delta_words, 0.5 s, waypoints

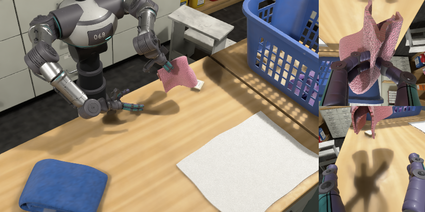R -37 990 1013, 82 21 53, 54 0 -84, 83, tips 0 -50 96, 8 49 97, -8 49 97. L 81 905 1094, 49 81 32, -54 0 84, 3, tips 0 8 94, 8 -6 95, -8 -6 95. Camera 1076, 4 71 70, 100 -5 0

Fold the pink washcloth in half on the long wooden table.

R right 0t500499499i500500500m500500500 L right 17 up 9 away 13 tipaway 9 tipright 13 close 3t500480487i500515492m500516491
